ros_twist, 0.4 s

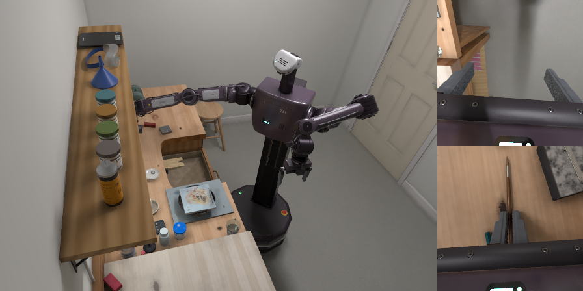R 460 -725 16, 41 29 -86, 64 -76 5, 7. L 459 212 257, 0 0 -100, -67 74 0, 110. Camera 1480 306 1277, -68 -32 -66, -47 88 7

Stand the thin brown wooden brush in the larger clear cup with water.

right_twist: {linear: {x: 0.001, y: 0.001, z: 0.013}, angular: {x: 0.00, y: 0.00, z: 0.00}}
right_gripper: {position: 0.004}
left_twist: {linear: {x: 0.000, y: 0.000, z: 0.000}, angular: {x: 0.00, y: 0.00, z: 0.00}}
left_gripper: {position: 0.110}
